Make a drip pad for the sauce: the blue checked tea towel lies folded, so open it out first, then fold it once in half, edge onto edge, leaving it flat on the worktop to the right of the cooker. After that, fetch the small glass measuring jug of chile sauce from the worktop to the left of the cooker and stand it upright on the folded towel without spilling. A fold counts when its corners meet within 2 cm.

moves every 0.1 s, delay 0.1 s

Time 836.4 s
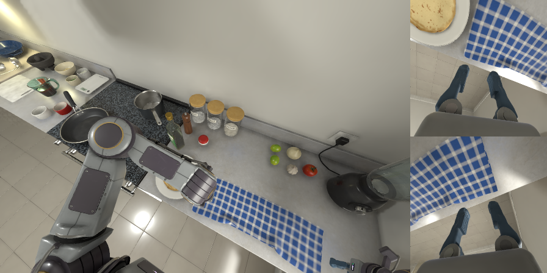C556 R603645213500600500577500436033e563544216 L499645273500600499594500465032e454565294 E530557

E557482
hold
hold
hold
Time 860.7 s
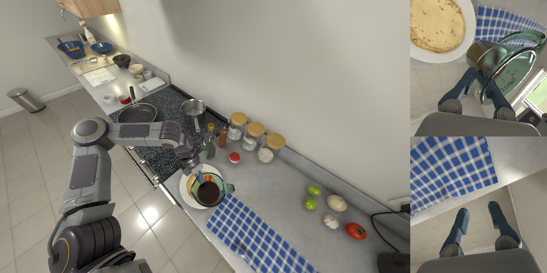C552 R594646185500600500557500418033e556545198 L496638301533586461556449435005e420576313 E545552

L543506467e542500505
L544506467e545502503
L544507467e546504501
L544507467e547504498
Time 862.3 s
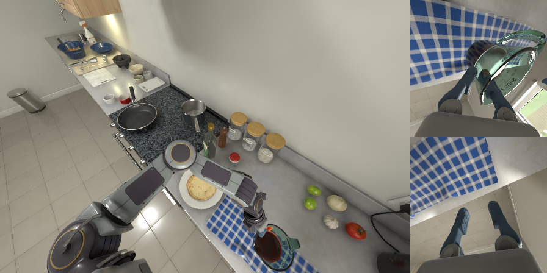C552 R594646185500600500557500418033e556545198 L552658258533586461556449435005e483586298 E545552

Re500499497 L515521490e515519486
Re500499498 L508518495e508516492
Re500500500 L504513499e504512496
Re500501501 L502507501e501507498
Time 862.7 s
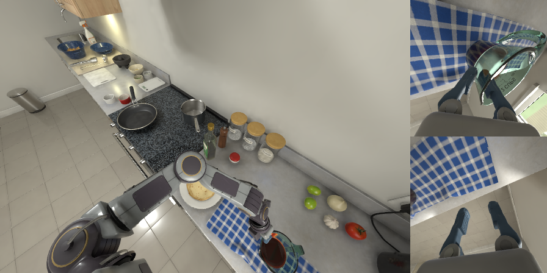C552 R594646185500600500557500418033e556544198 L555665256533586461556449435005e486590295 E545552

Re500501501 Le500504500
hold
L500497500
hold
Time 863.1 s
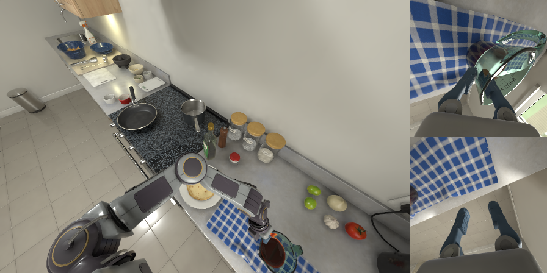C552 R594646185500600500557500418033e556545198 L555667256533586461555448435005e487591294 E545552

hold
hold
hold
hold
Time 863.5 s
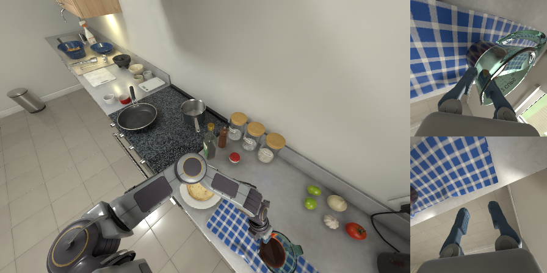C552 R594646185500600500557500418033e556545198 L555667256533586461555448435005e487591294 E545552

L501497501
hold
hold
hold
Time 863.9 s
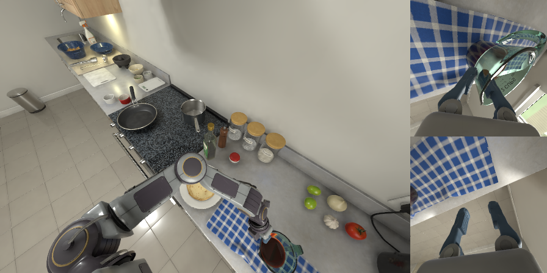C552 R594646185500600500557500418033e556545198 L555667256533586461555448435005e487591294 E545552

hold
L500499500
L500502500
L500504500
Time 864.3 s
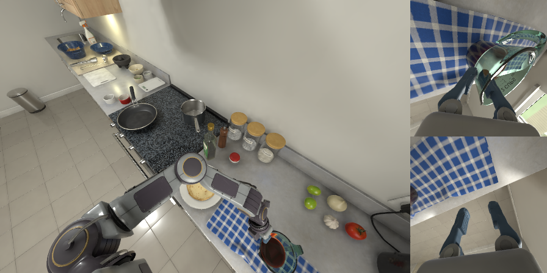C552 R594646185500600500557500418033e556545198 L555667256534586461555448435005e487591294 E545552

L500505501
L501504501
L500505501
L500504500
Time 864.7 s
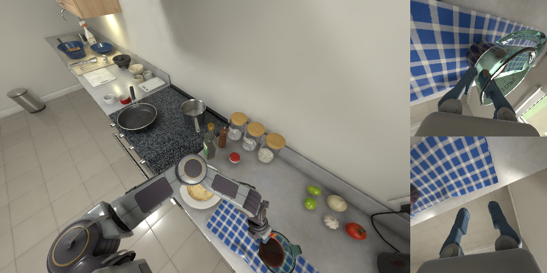C552 R594646185500600500557500418033e556545198 L555669256534586461555448435005e487593294 E545552

L500505500
L500506500
L500497500
hold
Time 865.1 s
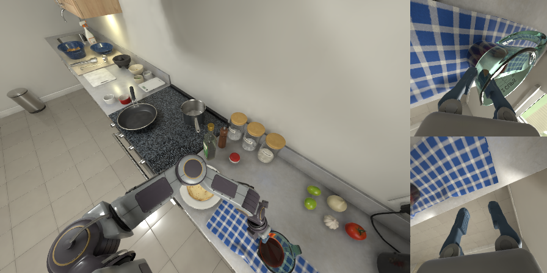C552 R594647185500600500557500418033e556545198 L556670256534585460555447435005e487594294 E545552

hold
hold
hold
hold
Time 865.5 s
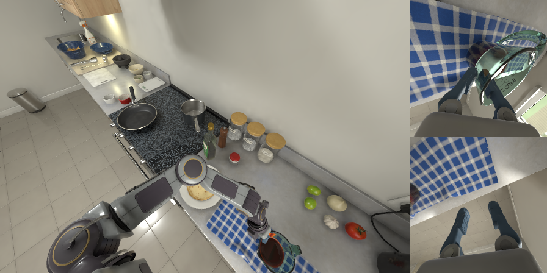C552 R594646185500600500557500418033e556545198 L555669256534585460555448435005e487593294 E545552

L500500500500500500538
hold
hold
hold
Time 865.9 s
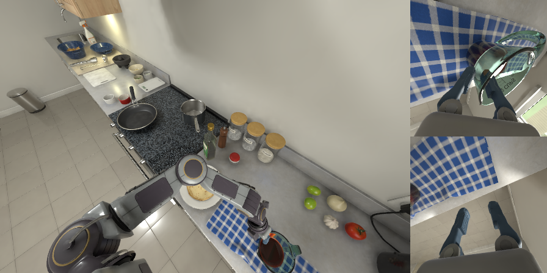C552 R594646185500600500557500418033e556545198 L556669256534585461555448435016e487593294 E545552

L500501500
hold
hold
hold
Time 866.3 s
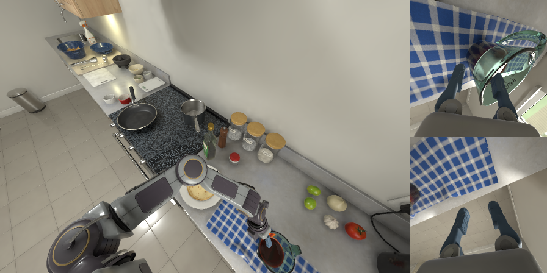C552 R594646185500600500557500418033e556545198 L555670256534585460555448435044e487593294 E545552

L500498501
L499494502
L497487503
L495479505
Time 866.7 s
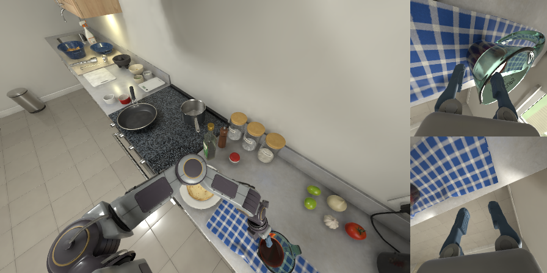C552 R594646185500600500557500418033e556545198 L555668256534585460555448435044e486592295 E545552

L493472508500500501507
L492466511
L488461515500500501516
L483458520
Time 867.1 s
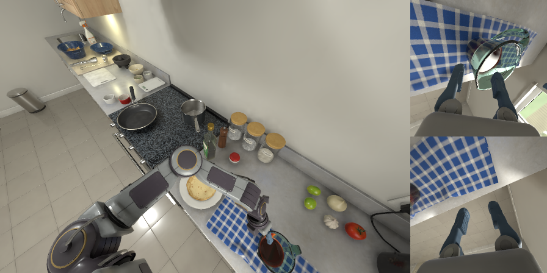C552 R594646185500600500557500418033e556545198 L553659259534586461556448435048e484587297 E545552

L479455525500500500517
L476453528
L475453530500501500506
L475455529e466477514
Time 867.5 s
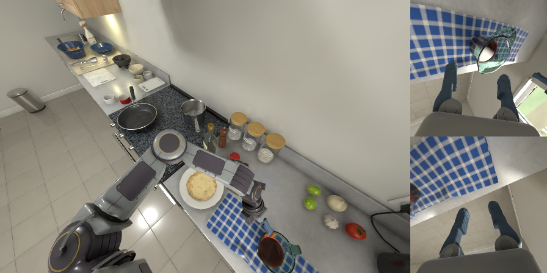C552 R594646185500600500557500418033e557545198 L546644267534586461556448435070e475577303 E545552

L478461525
L483471519
L489481513
L494490507
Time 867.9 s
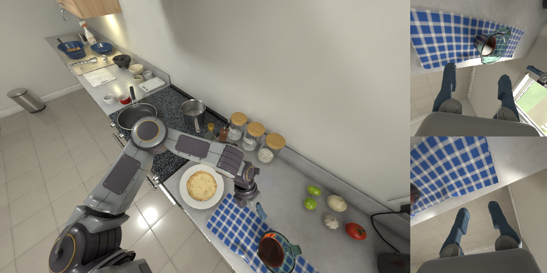C552 R594646185500600500557500418033e557545198 L539631275534586461555448435072e464570308 E545552

hold
hold
hold
hold
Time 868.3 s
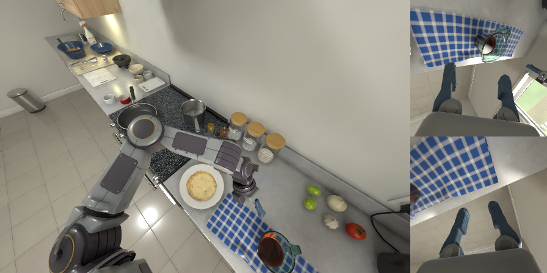C552 R594646185500600500557500418033e557545198 L538629277534586461555448434072e462568308 E545552

hold
hold
hold
hold
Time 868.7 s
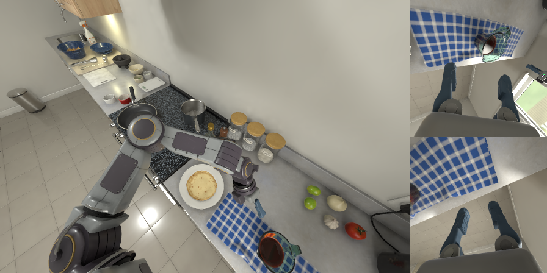C552 R594646185500600500557500418033e556545198 L538630277533586461555448434072e462568308 E545552

hold
hold
hold
hold
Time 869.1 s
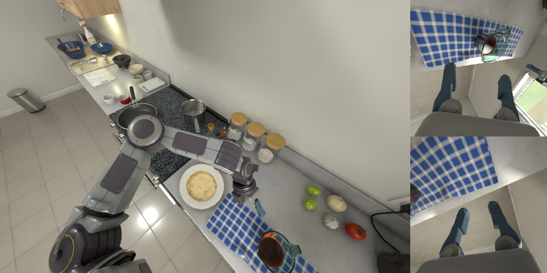C552 R594646185500600500557500418033e556545198 L538630277533586461555448434072e462568308 E545552

done
